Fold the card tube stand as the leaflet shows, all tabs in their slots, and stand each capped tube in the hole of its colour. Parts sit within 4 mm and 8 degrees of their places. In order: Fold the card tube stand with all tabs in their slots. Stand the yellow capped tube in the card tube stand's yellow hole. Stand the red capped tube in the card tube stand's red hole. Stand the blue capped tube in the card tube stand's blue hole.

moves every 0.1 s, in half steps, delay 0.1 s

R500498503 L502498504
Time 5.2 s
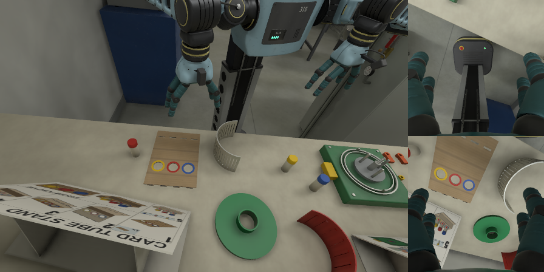C549 R499588352500600500593500536111t519434631i519566631m481566631r481434631e463536420 L604582378502600500407502463112t519566631i519434631m481434631r481566631e667544422

Rt500507503i500497502m500497502r500503502
Rt500532509i500484506m500484506r500516506
R502498504t500561506i500465509m500465509r500535509 L500500503
Rt500580492i500456508m500456508r500544508
Rt500575477i500458504m500458504r500542504
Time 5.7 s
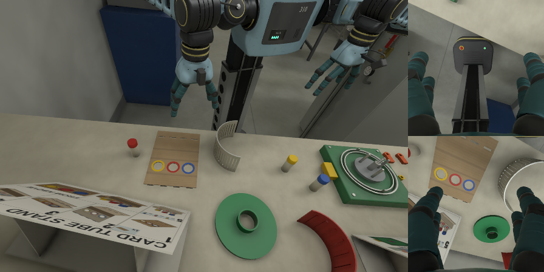C549 R499588352500600500593500536092t519450637i519559634m481559634r481441634e463536420 L604582378502600500407502463112t519566631i519434631m481434631r481566631e667544422

Rt500546480i500471500m500471500r500529500
Rt500521487i500493500m500491500r500509500
Rt499514491i500488499m500501500r500499500
Rt496506496i500483494m500497495r500503495
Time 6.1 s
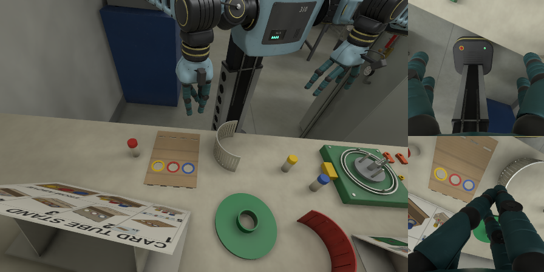C549 R499588352500600500593500536000t519520629i519531641m481515640r481485640e463536420 L604582378502600500407502463112t519566631i519434631m481434631r481566631e666544422

Rt488492502i500480481m500492482r500508482
Rt486484504i500481471m500495470r500505470
Rt487483504i500482468m500500471r500500471
Rt494489502i500491475
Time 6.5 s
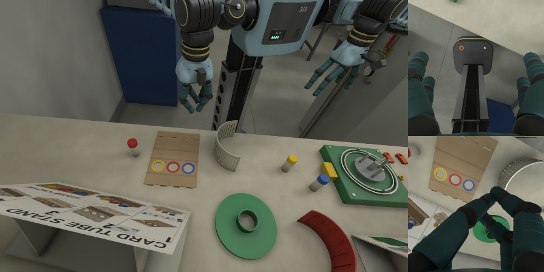C549 R499587352500600500593500536000t509514631i519522631m481509629r481491629e463536420 L604582378502600500407502463112t519566631i519434631m481434631r481566631e666544422

Rt496496499i500498489
Rt498496500i500503497m500503497r500497497
Ri500501497m500502497r500498497
Ri500500497m500501497r500499497
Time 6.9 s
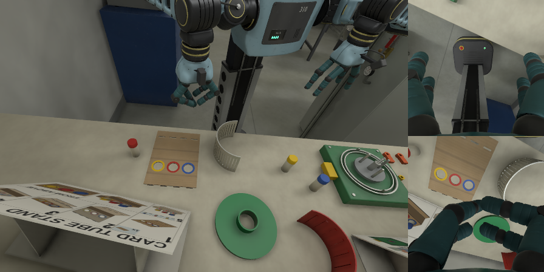C549 R499587352500600500593500536000t502504632i519512609m481512609r481488609e463536420 L604582378502600500407502463112t519566631i519434631m481434631r481566631e666544422

Rm500500497r500500497
hold
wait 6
B500498499
B500492495
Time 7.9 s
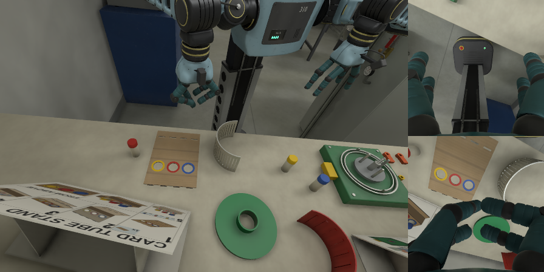C549 R499588352500600500593500536000t501501633i519513606m481513606r481487606e463536420 L604582378502600500407502463112t519566631i519434631m481434631r481566631e666544422

B500484489
B500475484
B500467479
B499460475
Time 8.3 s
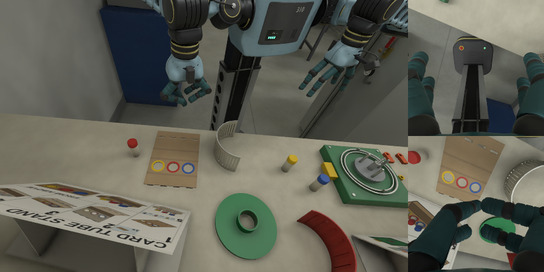C549 R491587352500600500594500534000t501501633i519513606m481513606r481487606e456536421 L597582375501600500406501466112t519566631i519434631m481434631r481566631e659544417

B499455471
B499450468
B499446465
B499442463
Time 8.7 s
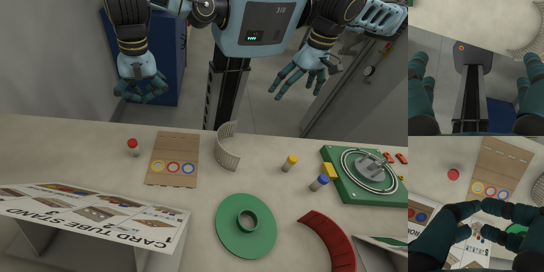C549 R462587353500600500597500526000t501501633i519513606m481513606r481487606e434536425 L569582367501600500403502474112t519566631i519434631m481434631r481566631e636544404

B498440462
B498440462
L502498504 B498441462
B499443463
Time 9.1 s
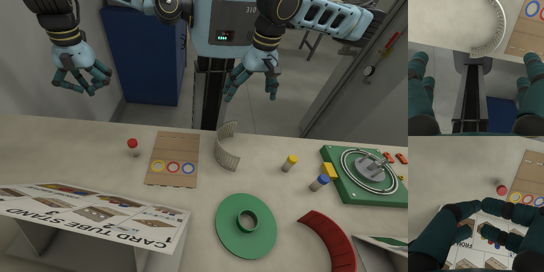C549 R429588358500600500599500516000t501501633i519513606m481513606r481487606e405536433 L537582361502600500401502484112t519566631i519434631m481434631r481566631e603544389

B499446465
B499450468
B499455471
B500461475
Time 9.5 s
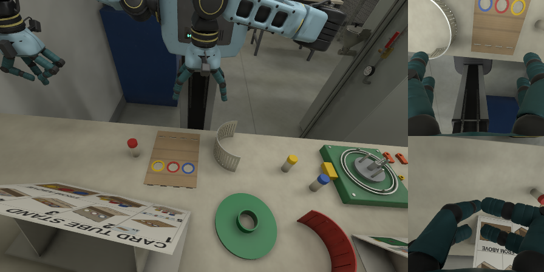C549 R391588368500600500600500504000t501501633i519513606m481513606r481487606e379536444 L498582358502600500400502495112t519566631i519434631m481434631r481566631e572544379

B500468479
B500476484
B500484490
B500492495
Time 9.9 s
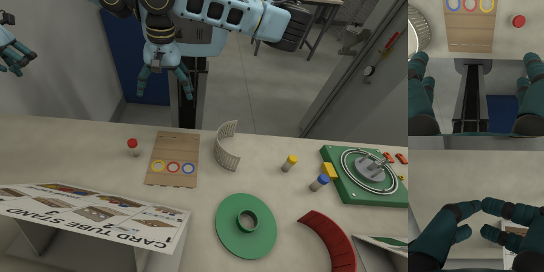C549 R370588375501600500600499498000t501501633i519513606m481513606r481487606e363536451 L477582358502600500400502502112t519566631i519434631m481434631r481566631e552544375

hold
hold
hold
hold
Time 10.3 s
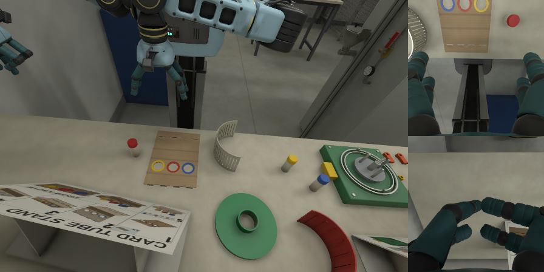C549 R368587376500600500600500497000t501501633i519513606m481513606r481487606e361536452 L475582358501600500400501503112t519566631i519434631m481434631r481566631e550544374

hold
hold
hold
hold
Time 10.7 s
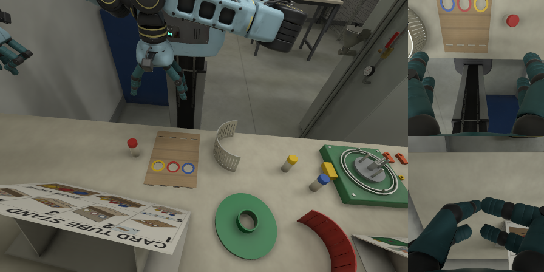C549 R368588376500600500600500497000t501501633i519513606m481513606r481487606e361536452 L474582358502600500400502503112t519566631i519434631m481434631r481566631e549544374

Rt500498500i500501501m500501501r500499501
Rt503480505i500513512m500513512r500487512
Rt508448504i500543522m500542522r500458522
Rt513422490i500570512m500569512r500431512
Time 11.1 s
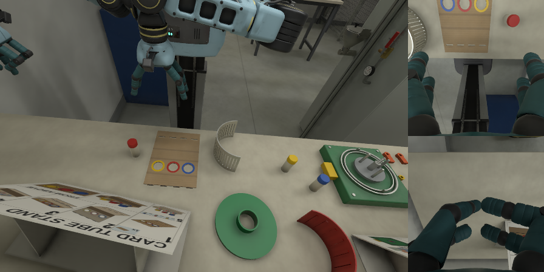C549 R368587376500600500600500497000t502500633i519513606m481513606r481487606e361536452 L475582358502600500400502503112t519566631i519434631m481434631r481566631e549544374

Rt512426478i500568499m500568499r500432499
Rt510451476
Rt505476483i500524488m500524488r500476488
Rt503491492i500511492m500511492r500489492
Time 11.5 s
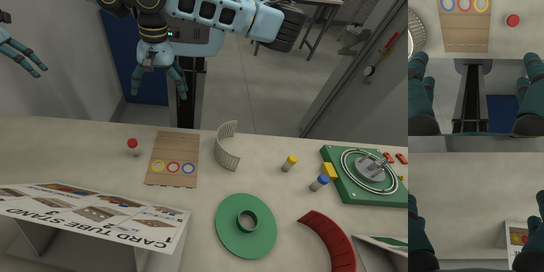C549 R368587376500600500600500497111t515414620i519583621m481583621r481417621e361536452 L475582358502600500400502503112t519566631i519434631m481434631r481566631e549544374

hold
R502500501t501499499 L502502501
R503512503e500516497 L503512503e497514500
R503528503e500532497 L503530503e497530500
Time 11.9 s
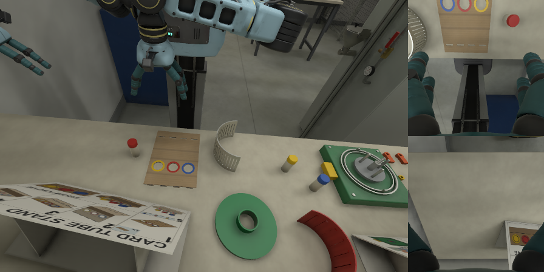C549 R368588376500600500600500497111t518406613i519593614m481593614r481407614e361536452 L475582358502600500400502503112t519566631i519434631m481434631r481566631e549544374

R502548504e498550499 L503548503e497548500
R500560503e498556499 L502560501e498558499
R502564501e498556499 L502564501e498560499
R502558501e500556497 L503558503e498556499
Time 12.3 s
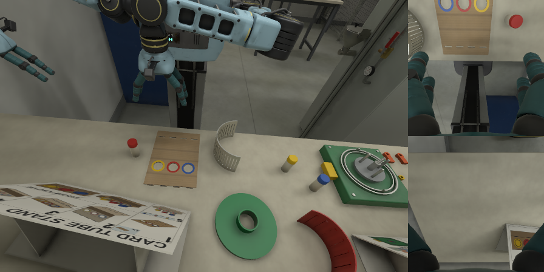C549 R368594376500600500600500497111t518405613i519593614m481593614r481407614e361542452 L475589358502600500400502503112t519566631i519434631m481434631r481566631e549550374

R503542503e500556497 L503544503e497550500
hold
hold
hold
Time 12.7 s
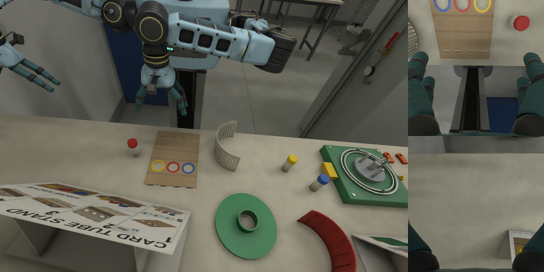C549 R368602376500600500600500497111t518405613i519593614m481593614r481407614e361550452 L475597358502600500400502503112t519566631i519434631m481434631r481566631e549558374

hold
R513504500 L504504498500494500500t500498500i500503500m500503500r500497500
R524506499 L506508492500486500500t500488500i500512500m500512500r500488500
R537508497 L507512485500480500500t500488500i500512500m500512500r500488500
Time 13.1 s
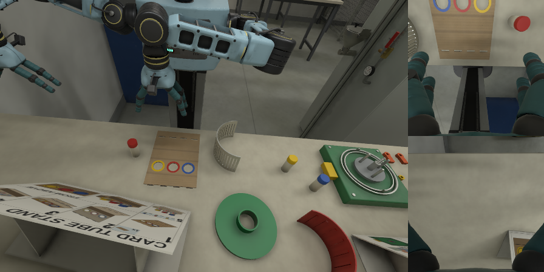C549 R369603376500600500600500497111t518405613i519593614m481593614r481407614e361551452 L475597358502600500400502501112t519565631i519435631m481435631r481565631e549559374

R542510496 L507514482500474500500t500489500i500511500m500511500r500489500
R549514494 L508516481500472500500t500489500i500511500m500511500r500489500
R553516492499500502500 L510518479501468498500t500489498i500511499m500511499r500489499
R559516492 L511520478501466498500t500489494i500511495m500511495r500489495
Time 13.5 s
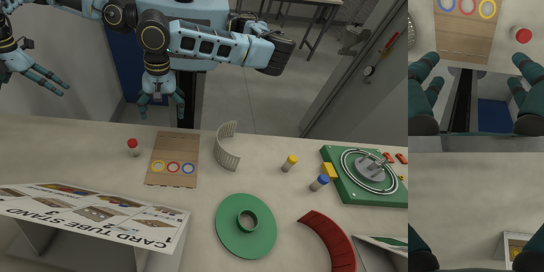C549 R375604375500600500600500497111t518405613i519593614m481593614r481407614e361553450 L476600355502600501401502487084t519550631i519449631m481449631r481551631e549559374

R565516491 L511522475500464500500t500487486i500511488m500511488r500489488
R569518492500500500500 L512524473500462500500t500484483i500517482m500517482r500483482
R572518495e490626440 L512524471500460500500t500487485i500515484m500515484r500485484
R572518495e500642432 L513526469501458498500t500490490i500512488m500512488r500488488
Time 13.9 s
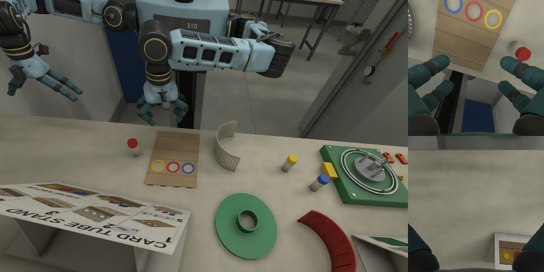C549 R385607373499600500600501497111t518405613i519593614m481593614r481407614e359559445 L477604350502600502405502468050t519532617i519465619m481465619r481535619e550561374

R572518495499502502500e509626430 L511524468500456497500t500497496i500504495m500504495r500496495
R576518493e517588433 L511524465500454497500t500498498i500502497m500502497r500498497
R582518493e520560433 L511524465498454499500i500500499m500500499r500500499
R584518490e521540434 L511526465500454500500t500497498i500505498m500505498r500495498
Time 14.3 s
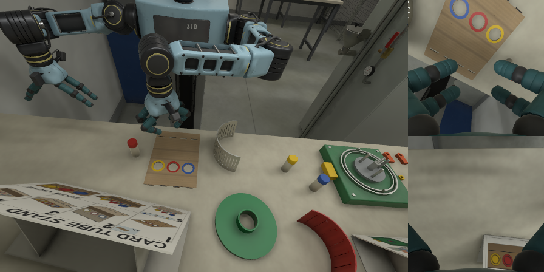C549 R397611372498600500600502496111t518405613i519593614m481593614r481407614e359579435 L479608344503600503416504445037t519526610i519473611m481473611r481527611e549563374

R584520490e521528437 L510528466500454500500t500499499i500502498m500502498r500498498
R581520490500500500500e523518438 L510528466500452500500t500497499i500505498m500505498r500495498
R580520491e523508441 L510528469500452500500t500501500i500499499m500499499r500501499
R579518493499500502500e523502441 L510528469500454500500t500501501i500499500m500499500r500501500
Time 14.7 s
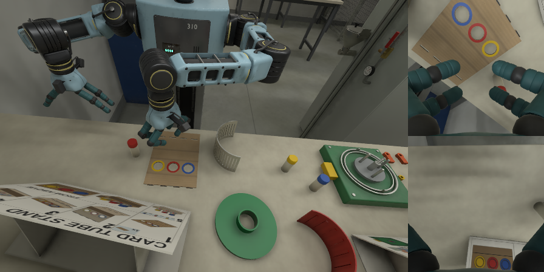C549 R408614370498600500600502496111t518405613i519593614m481593614r481407614e363584425 L480612339502600504431505428032t519524609i519476609m481476609r481524609e548564373

R579516493e525498442 L513528469500454500500
R576514493e527498442 L513528469500456497500
R573514491500500500500e531498445 L513526469500456497500
R567516491e531496448 L512524471500458497500
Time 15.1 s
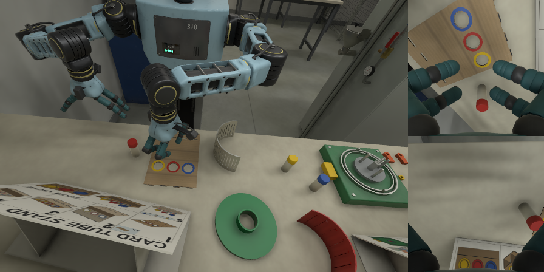C549 R422617368496600500600504496111t518405613i519593614m481593614r481407614e367584416 L483617333502600505454506411034t519525610i519475609m481475609r481525609e547567373

R565516491e531494450 L512522471500460500500
R562516494500498500500e529492453 L512522473500464500500
R559514495e529490456 L512520476500466500500
R555514494 L510518479500468500500
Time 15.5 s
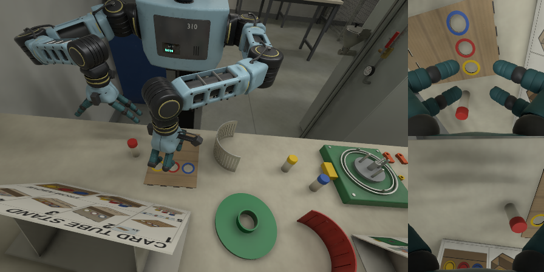C549 R432620366496600500600504496111t518405613i519593614m481593614r481407614e371584407 L484621328501600506475507403034t519525610i519475609m481475609r481525609e545568373

R552514494500500500500e529492462 L510516482498470499500
R549512494 L508514484498474499500
R542508496499500502500e526490469 L507512488498478499500
R530504499 L506508492500484500500
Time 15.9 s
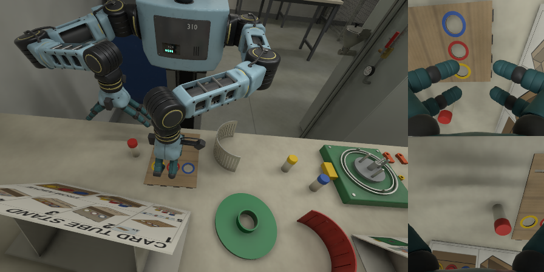C549 R440622365495600501600505496111t518405613i519593614m481593614r481407614e376583401 L486624325501600507491507401034t519525610i519475609m481475609r481525609e544570373

hold
R507500504
hold
hold
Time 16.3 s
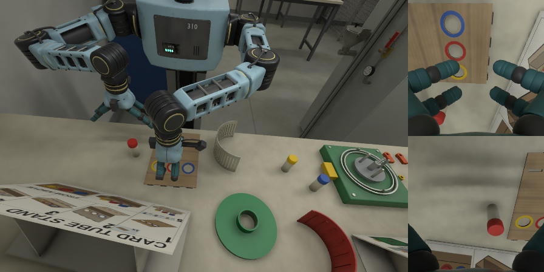C549 R443623365495600500600505496111t518405613i519593614m481593614r481407614e378582399 L486624324501600507496507400034t519525610i519475609m481475609r481525609e543570373

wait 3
R503498503 L503498505
hold
hold
L503498503
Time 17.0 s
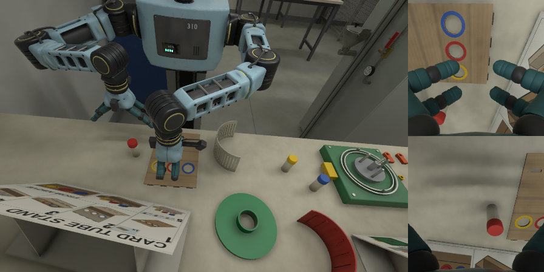C549 R443623365495600500600505496111t518405613i519593614m481593614r481407614e378582398 L486624324501600507497507400034t519525610i519475609m481475609r481525609e543570373

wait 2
R502510501 L503508503i500502499m500502499r500498499
R503520503 L504518501503500500500t500497498i500506497m500506497r500494497
R503534503 L508532499506500499500t500499499i500502499m500502499r500498499
R502544501 L511542496507500501500t500496497i500506497m500506497r500494497
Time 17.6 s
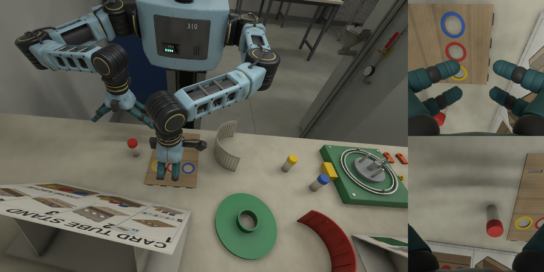C549 R443624365495600500600505497111t518405613i519593614m481593614r481407614e378582399 L487625324501600507496507400032t519525610i519477609m481477609r481523609e543570373

R503552500 L512548495507500501500t500500501i500498501m500498501r500502501
R504554501500500503500 L512552495507500501500t500500501
R506554499 L511552496508500499500i500497502m500497502r500503502
R506550499 L509548495508500499500
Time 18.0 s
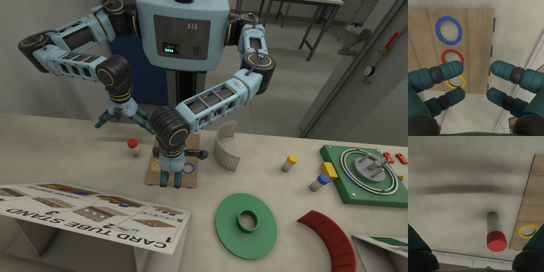C549 R443631365495600500600505496111t518405613i519593614m481593614r481407614e378585399 L488632323501599511497511401027t519522608i519479607m481479607r481521607e542574373

R506544499 L509544495
R504538501 L508536496506500499500
R503530503 L508528499
R500522503 L504522501
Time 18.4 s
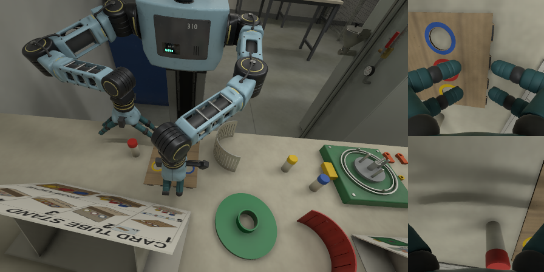C549 R444639364494600501600506497111t518405613i519593614m481593614r481407614e379588399 L489640322501599516496516401030t519523609i519477609m481477609r481523609e538578374

R500520503 L503520503
R500520503 L502520504
R500520503 L502520504
R502516501 L500518503
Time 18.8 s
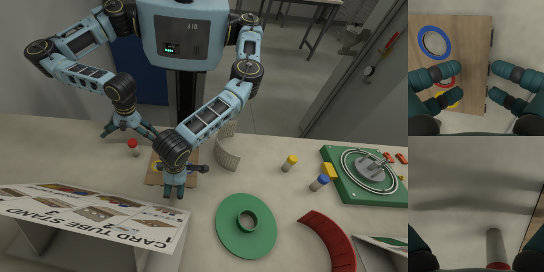C549 R444643364494600501600506497111t518405613i519593614m481593614r481407614e379590400 L490644322501599517497517402030t519523609i519477609m481477609r481523609e536580374

R502510501
hold
L503500503
hold
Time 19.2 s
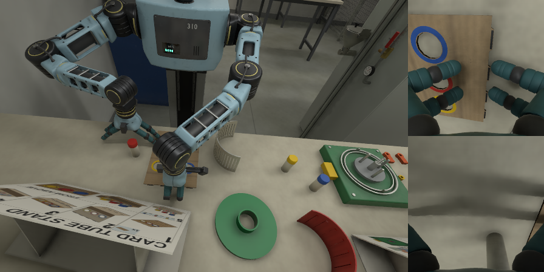C549 R444645364494600501600506497111t518405613i519593614m481593614r481407614e379590400 L490647322501599517497517402030t519523609i519477609m481477609r481523609e535581374

hold
R502500501 L502500504
R502502501 L503502505
R502506501 L503504505
R502508501 L503506505
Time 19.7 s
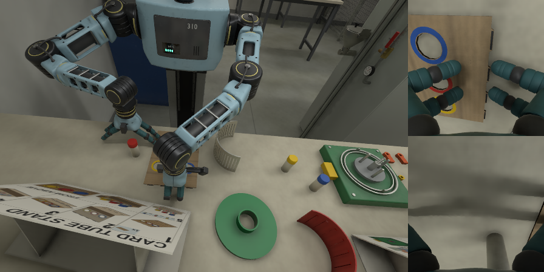C549 R444646364494600500600506496111t518405613i519593614m481593614r481407614e379591400 L490647322501599517497517402030t519523609i519477609m481477609r481523609e536581374

R502508501 L503508505
R502508501
R502508501i500502498m500501499 L503506503
R502508501 L502504501
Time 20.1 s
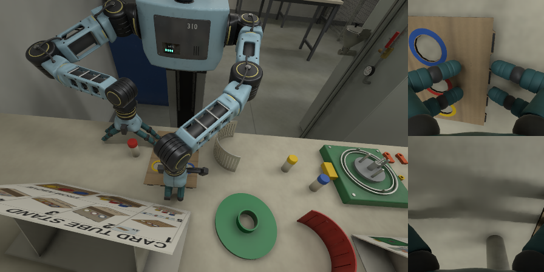C549 R444647364494600500600506497111t518405613i519593614m481594613r481407614e379591400 L490648322501599517497517402030t519523609i519477609m481477609r481523609e536582375

R502508501i500502498m500501499 L502504501
Ri500503498
Rm500501499
Rm500501499
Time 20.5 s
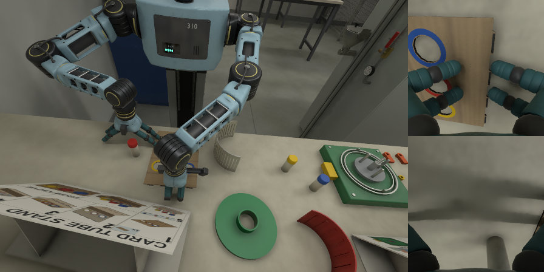C549 R444647364495600500600505496111t518405613i519593614m481594613r481407614e379591401 L490648322501599517497517401030t519523609i519477609m481477609r481523609e535582375

hold
Lr500501501
Ri500499501 L502502504t500501501
L502500507
Ri500498501
L504502508t500501501r500501501
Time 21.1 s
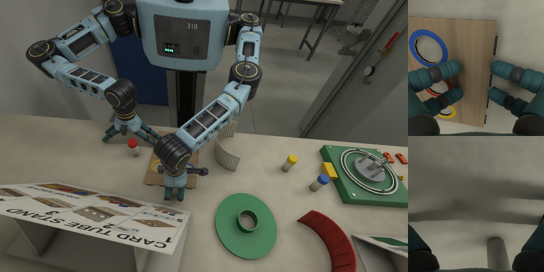C549 R444648364495600500600505496111t518405613i519596611m481595612r481407614e379591401 L490648322501599517497517401030t519523609i519477609m481477609r481523609e536582375

Ri500497502 L504502508t500501501r500501501
L504504511
L502504510
Rm500500501 L501504511r500501501
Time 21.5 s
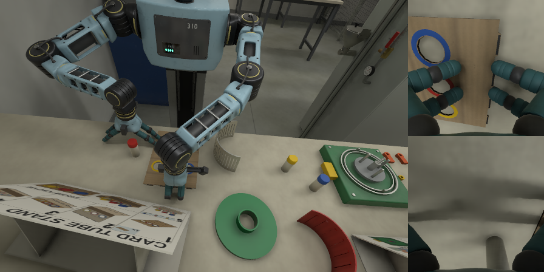C549 R444648364496600500600504496111t518405613i519594613m481595612r481407614e379591401 L490648323501599516497516401030t519523609i519477609m481477609r481523609e537582374

Ri500500499
Ri500501499
hold
hold
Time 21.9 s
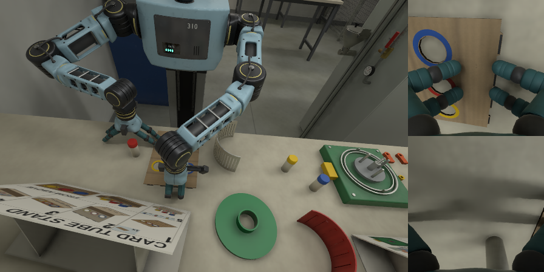C549 R444648364496600500600504497111t518405613i519594613m481595612r481407614e379591401 L490648324501599516497516401031t519524609i519477609m481477609r481524609e538582374

Ri500501499 L502502507
Ri500501499m500498501
L502498507r500499501
L502496507i500501500m500501500r500499500
Rm500498501 L502492507t500498498i500503498m500503498r500496498
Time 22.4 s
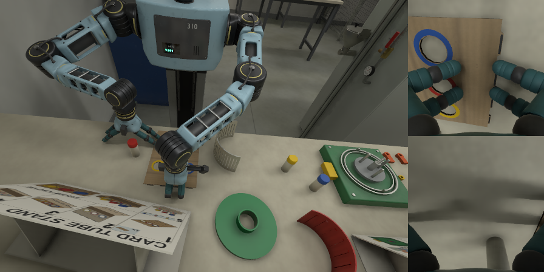C549 R444648364496600500600504497111t518405613i519595613m481596612r481407614e379591401 L490648324501599516497516401031t519524610i519477609m481477609r481524609e539582374

L501490506t500496497i500506497m500506497r500493496
L500488503i500506497m500506497
R499504502501502506500 L500488503t500497499i500504499m500504499r500495498
Lt500499500i500501500m500501500r500497499
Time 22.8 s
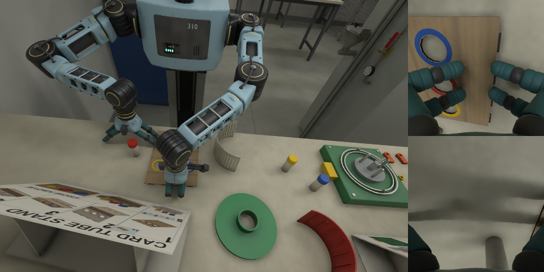C549 R444648364496600500600504497111t518405613i519594613m481593614r481407614e379591401 L490647324501599517497517401024t519522607i519481607m481481607r481522608e539581374

Lt500500501i500499502m500499502r500499500
Rm500501498 L500496503t500503502i500494503m500494503r500502501
hold
Rm500502498 L500498503t500502501
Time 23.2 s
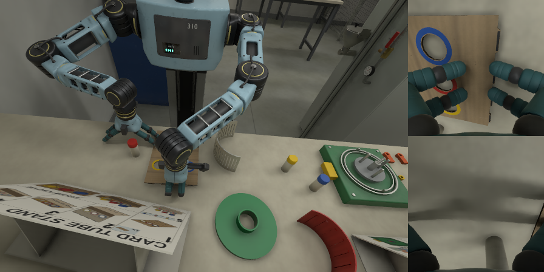C549 R444647364496600500600504497111t518405613i519594613m481593614r481407614e379591401 L490646325501599517497517402023t519521608i519482608m481482608r481522609e540581374

hold
Rm500503497 L501500498i500499500m500499500
L502500494
L502502491
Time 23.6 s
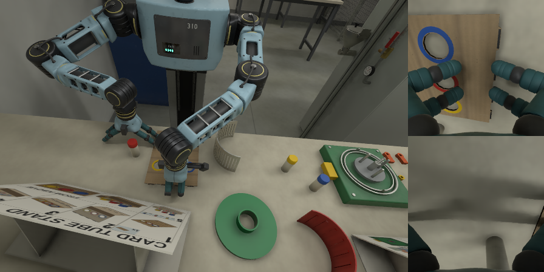C549 R444648364495600500600505496111t518405613i519595612m481594613r481407614e379591401 L490646325501599517497517402030t519523609i519477609m481477609r481523609e539581374

L502504491
Rm500502498 L501508493
L501512496
Ri500499500 L501514498
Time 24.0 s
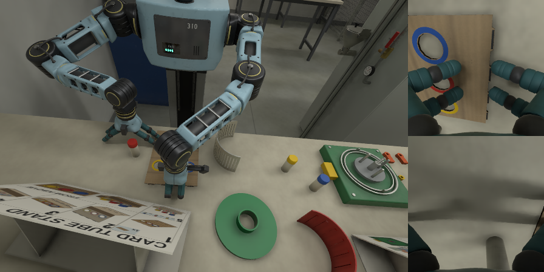C549 R444648364495600500600505496111t518405613i519595612m481594613r481407614e379591401 L490646323501599517497517402030t519523609i519477609m481477609r481524609e537581374

L502512501
hold
hold
Ri500501499 L502502504
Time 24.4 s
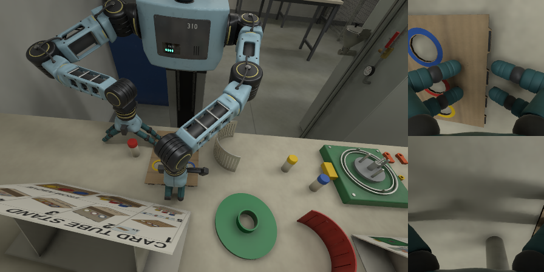C549 R444648364495600500600505496111t518405613i519593614m481595612r481407614e379591401 L490648323501599517497517402030t519523609i519477609m481477609r481523609e536582375

Rm500501499
Lr500499500
Ri500501499m500500499
hold
L503500505r500500501
Rm500501499 L502500510
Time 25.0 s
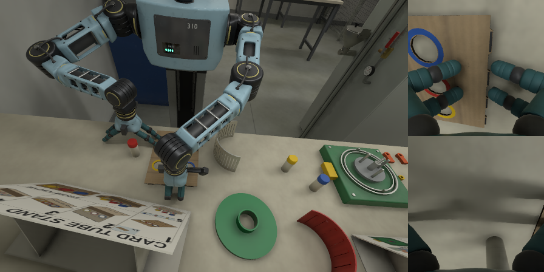C549 R444648364495600500600505496111t518405613i519595613m481594613r481407614e379591401 L490648323501599517497517401030t519523609i519477609m481477609r481523609e536582374

hold
L499498510
Rm500501499 Lr500501501
L501496508
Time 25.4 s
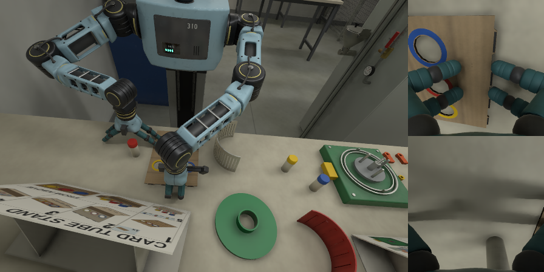C549 R444648364495600500600505496111t518405613i519595612m481595612r481407614e379591401 L490648324501599517497517401030t519523609i519477609m481477609r481523609e538582374

L502492507
Ri500499500 L503490505
Rm500499500 L502488504
L503488503r500500499
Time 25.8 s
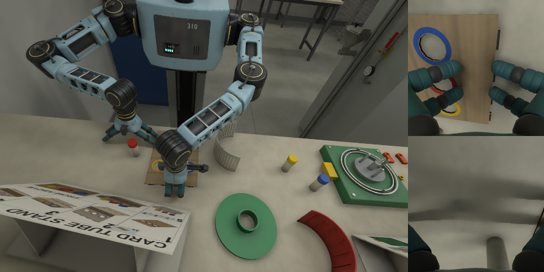C549 R444648364495600500600505496111t518405613i519594613m481595612r481407614e379591401 L490647324501599517497517401030t519523609i519477609m481477609r481523610e539581374

L503486503
L502486504
Ri500502498 L502486504
Ri500503497m500503497 L501486506
